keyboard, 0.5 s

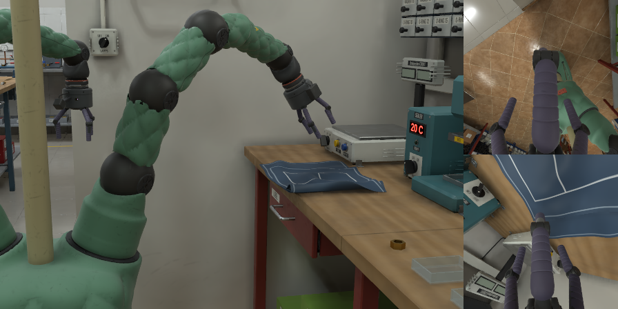R 256 261 1606, 52 85 10, -83 53 -16, 72. L -442 295 1622, 0 100 0, 98 0 18, 102. Camera 1269, 0 21 98, 100 -1 0

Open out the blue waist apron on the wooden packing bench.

R> d5 f89 s10
